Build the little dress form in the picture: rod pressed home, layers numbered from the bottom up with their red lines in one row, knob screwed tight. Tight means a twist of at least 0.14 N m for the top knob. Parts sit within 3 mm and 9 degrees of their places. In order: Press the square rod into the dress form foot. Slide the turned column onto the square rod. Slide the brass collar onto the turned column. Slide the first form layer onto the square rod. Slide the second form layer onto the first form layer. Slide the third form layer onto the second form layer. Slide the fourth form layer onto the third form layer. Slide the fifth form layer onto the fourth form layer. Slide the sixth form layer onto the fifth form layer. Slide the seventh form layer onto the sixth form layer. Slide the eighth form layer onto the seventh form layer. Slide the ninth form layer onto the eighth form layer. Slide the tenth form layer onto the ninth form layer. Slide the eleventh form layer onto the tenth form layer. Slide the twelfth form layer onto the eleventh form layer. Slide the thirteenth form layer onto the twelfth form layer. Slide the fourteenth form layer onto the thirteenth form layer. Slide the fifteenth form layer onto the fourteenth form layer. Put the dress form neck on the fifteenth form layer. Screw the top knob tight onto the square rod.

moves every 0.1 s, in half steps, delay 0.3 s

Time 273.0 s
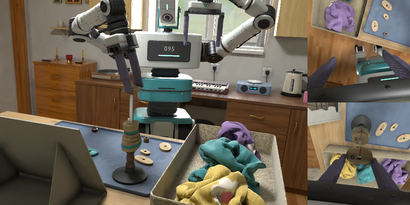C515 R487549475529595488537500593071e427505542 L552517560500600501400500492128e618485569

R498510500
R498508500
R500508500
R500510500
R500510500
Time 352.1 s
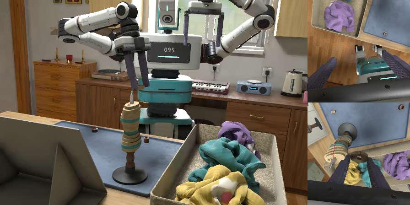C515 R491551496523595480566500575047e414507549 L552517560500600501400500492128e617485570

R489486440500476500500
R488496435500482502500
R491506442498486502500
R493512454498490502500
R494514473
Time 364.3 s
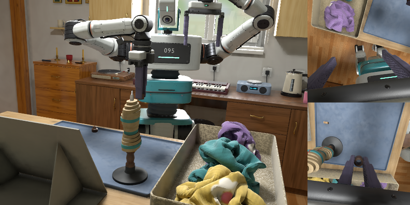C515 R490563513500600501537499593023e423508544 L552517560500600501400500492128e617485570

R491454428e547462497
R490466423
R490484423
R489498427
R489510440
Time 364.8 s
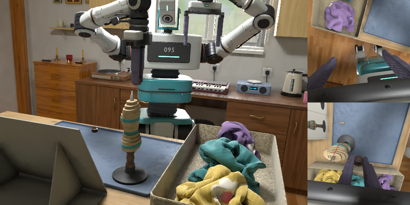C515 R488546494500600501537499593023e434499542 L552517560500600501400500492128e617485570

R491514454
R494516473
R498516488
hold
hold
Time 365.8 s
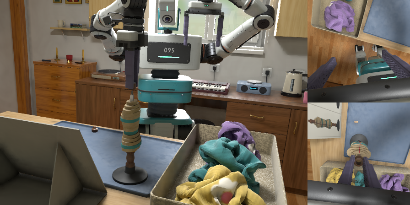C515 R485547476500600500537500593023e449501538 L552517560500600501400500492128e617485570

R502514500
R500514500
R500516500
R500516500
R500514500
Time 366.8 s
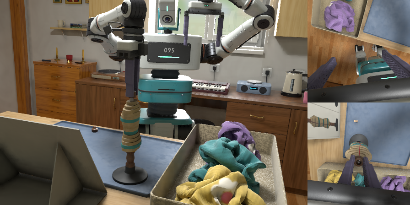C515 R485555476500600500537500593023e446504537 L552517560500600501400500492128e617485570

hold
hold
hold
R500500500500500500525
hold
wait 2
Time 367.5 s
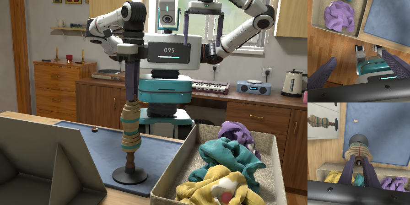C515 R485557476500600500537500593023e445506537 L552517560500600501400500492128e617485570

hold
hold
R498500502
R493498503
R483492507
R470488511
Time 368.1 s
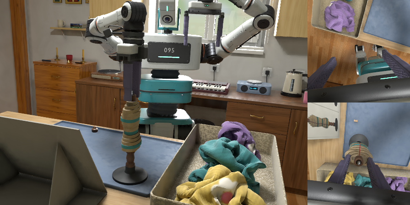C515 R485557476500600500537500593048e445506537 L552517560500600501400500492128e617485570

R461486514
R461486516
R468488513
R478494509
R487498506
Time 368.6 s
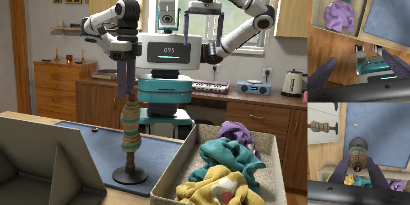C515 R479555478500600500537500593048e438505539 L552517560500600501400500492128e617485570

hold
hold
hold
B495500500
B483500500
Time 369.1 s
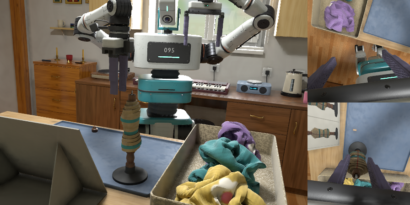C515 R473553481500600500537500593048e433504541 L552517560500600501400500492128e617485570

B468500500
B457500500
B456500500
R500498500 B466500500
B483500500
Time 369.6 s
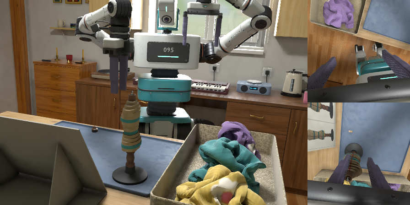C515 R473554490500600500537500593048e433504548 L551517569500600501400500492128e617485577

hold
hold
hold
hold
hold
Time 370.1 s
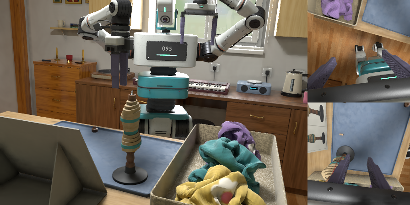C515 R472553502500600500537500593048e431504563 L550517581500600500400500492128e616485592

hold
R495504503500498500500
R492508511500494500500
R486514522500490500500
R481522533500486500500
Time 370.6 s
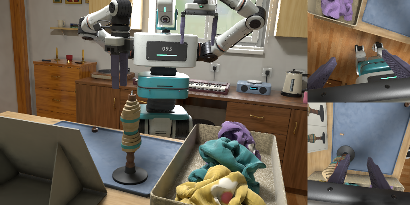C515 R472553502500600500537500593048e432504562 L550517581500600501400500492128e616485591

R471530546500480500500
R465536555502474500500
R462544565502470498500
R458550572502468498500
R456552574502468500500
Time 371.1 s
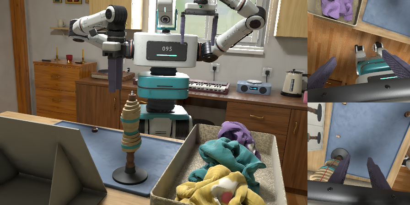C515 R466559511499600499523501597048e421507566 L550517581500600501400500492128e616485591

R458552574502466500500
R456552576502466500500
R451554577502466500500
R453552578502468500500
R460548577502468498500
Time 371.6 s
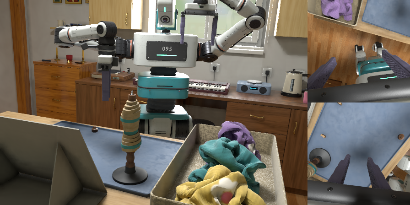C515 R454573530500600499492501600048e401515578 L550517581500600501400500492128e616485591

R463548571502470500500
R463550567502472500500
R464550565502474500500
R465548565502474500500
R472548564502478500500
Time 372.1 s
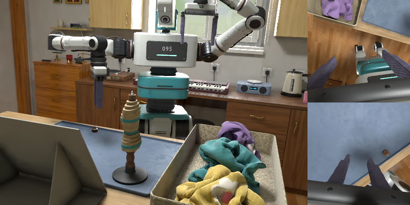C515 R442587551500600499463501593048e386524597 L550517581500600501400500492128e616485591

R476550563502482500500
R482550562500486500500
R489550559500490500500
R494548552500494500500
R496548540502494500500
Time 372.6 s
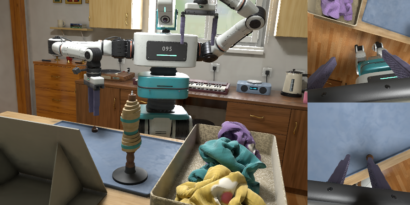C515 R434601569500600500444500583048e379529617 L550517581500600501400500492128e616485591

R496546528
R495544517
R499542508500500500500
R500538502
R500528500
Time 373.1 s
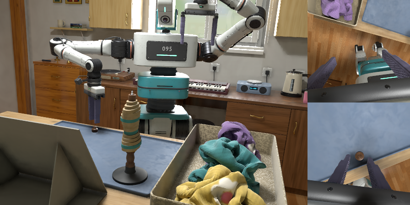C515 R433614580500600501439500579048e378530628 L550517581500600501400500492128e616485591

R500518500
R500508500
hold
R500500498
hold
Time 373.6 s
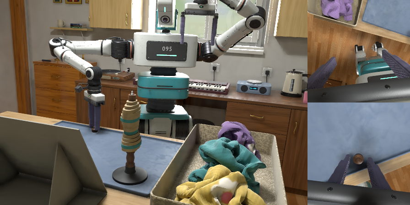C515 R432622581500600501439499579048e378530626 L550517581500600501400500492128e616485591

hold
hold
hold
R500500498
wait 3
R500504502
R500508502
R500512502
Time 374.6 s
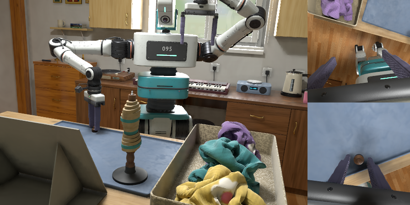C515 R432622580500600500439500579048e378531625 L550517581500600501400500492128e616485591

R500516502
R500514502
R500510502
hold
hold
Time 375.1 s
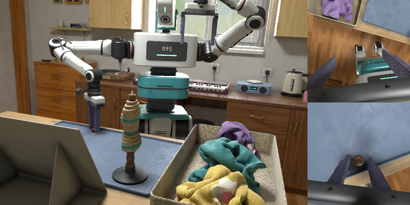C515 R432625581500600501439500579048e378531624 L550517581500600501400500492128e616485591

R500500500500500500471
hold
hold
hold
hold
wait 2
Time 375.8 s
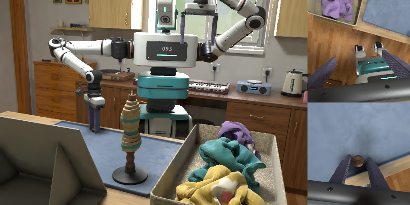C515 R432626581500600500439500579033e378531624 L550517581500600501400500492128e616485591

hold
R500492498
R500484498
R501472496
R503462492
R511454481
R519446469
